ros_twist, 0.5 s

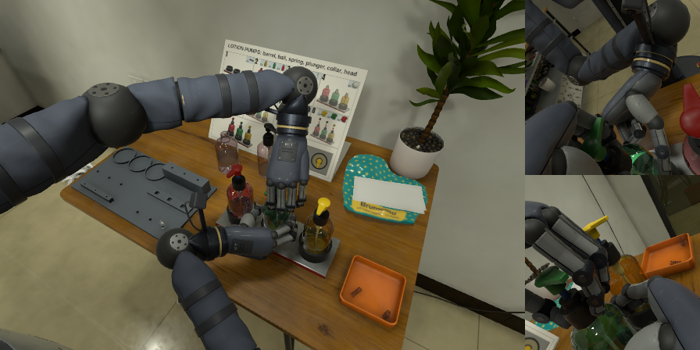R 495 -79 83, 93 -13 -35, -14 -99 0, 53, tips 16 13 124, 24 80 125, 7 81 125, -10 43 56, -22 42 51. L 499 -79 137, -1 -1 -100, 98 18 -1, 20, tips 18 -31 124, 21 -68 125, 3 -64 124, -13 -63 122, -27 -64 109. Base. Camera 136 -197 604, 64 27 -72, 37 -93 -1

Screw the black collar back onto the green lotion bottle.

right_twist: {linear: {x: 0.000, y: 0.000, z: 0.000}, angular: {x: 0.00, y: 0.00, z: 0.00}}
right_gripper: {position: 0.038}
right_thumb: {thumb_x: -0.003, thumb_y: 0.000, thumb_z: 0.000}
right_index: {index_x: 0.000, index_y: 0.000, index_z: 0.000}
right_middle: {middle_x: 0.000, middle_y: 0.000, middle_z: 0.000}
right_ring: {ring_x: 0.000, ring_y: 0.000, ring_z: 0.000}
right_little: {little_x: 0.000, little_y: 0.000, little_z: 0.000}
left_twist: {linear: {x: 0.002, y: -0.001, z: -0.001}, angular: {x: -0.01, y: 0.00, z: -0.03}}
left_gripper: {position: 0.005}
left_thumb: {thumb_x: -0.001, thumb_y: 0.023, thumb_z: 0.012}
left_index: {index_x: 0.000, index_y: -0.014, index_z: 0.007}
left_middle: {middle_x: 0.001, middle_y: -0.007, middle_z: 0.003}
left_ring: {ring_x: 0.000, ring_y: 0.000, ring_z: 0.000}
left_little: {little_x: 0.000, little_y: 0.000, little_z: 0.000}
cmd_vel: {linear: {x: 0.000, y: 0.000}, angular: {z: 0.000}}
